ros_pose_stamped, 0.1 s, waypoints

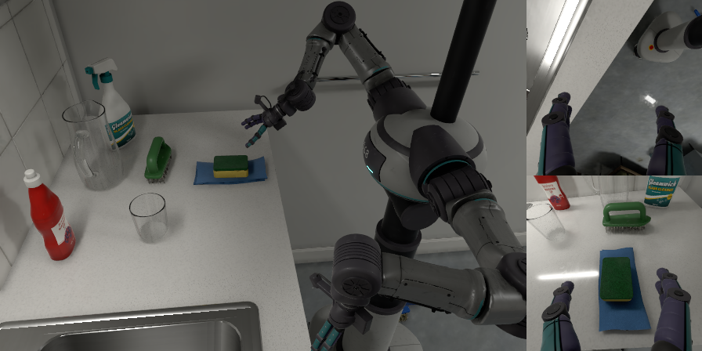R 377 -209 131, 79 0 -62, 0 -100 0, 83, tips 0 -49 96, 8 48 97, -8 48 97. L 275 380 132, -1 0 -100, -86 -51 1, 83, tips 0 50 96, 8 -50 97, -8 -50 97. Camera 431 700 715, -8 -78 -62, -99 10 1
right_pose: {position: {x: 0.3766, y: -0.2091, z: 0.1310}, orientation: {x: -0.900, y: 0.000, z: -0.437, w: 0.001}}
right_gripper: {position: 0.0832}
right_thumb: {thumb_x: 0.0000, thumb_y: -0.0487, thumb_z: 0.0959}
right_index: {index_x: 0.0076, index_y: 0.0483, index_z: 0.0965}
right_middle: {middle_x: -0.0076, middle_y: 0.0483, middle_z: 0.0967}
left_pose: {position: {x: 0.2752, y: 0.3797, z: 0.1321}, orientation: {x: 0.868, y: -0.496, z: -0.003, w: 0.003}}
left_gripper: {position: 0.0832}
left_thumb: {thumb_x: 0.0000, thumb_y: 0.0500, thumb_z: 0.0961}
left_index: {index_x: 0.0076, index_y: -0.0498, index_z: 0.0968}
left_middle: {middle_x: -0.0076, middle_y: -0.0497, middle_z: 0.0969}

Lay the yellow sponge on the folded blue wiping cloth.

finished: true
